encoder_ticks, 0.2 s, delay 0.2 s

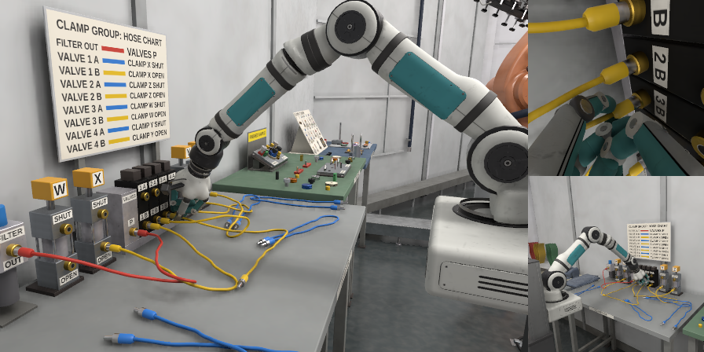R joints 2 44 86 -13 20 71, 796 -39 56, 51 -9 -86, 38 -87 32, 17, tips 0 -14 148, -20 7 93, 16 21 146, -8 5 146, 12 4 124. Torso joints 670. Base. Camera 159 806 393, 40 -89 -22, -91 -42 1
2067,2551,3026,1904,2270,2856,17,0,-14,148,-20,7,93,16,21,146,-8,5,146,12,4,124,670,0,0,2048

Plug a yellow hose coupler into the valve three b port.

2066,2552,3025,1902,2264,2860,1,0,-2,141,-20,7,93,16,21,146,9,2,139,13,4,124,670,0,0,2048
